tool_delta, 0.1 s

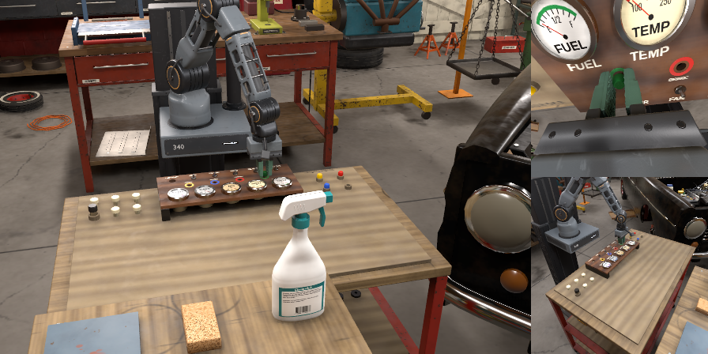R -6 761 1551, 0 100 0, -97 0 -22, 15. Base. Camera 845, 0 45 89, 100 0 0

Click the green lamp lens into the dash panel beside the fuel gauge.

R501501505500500500491 B500500500
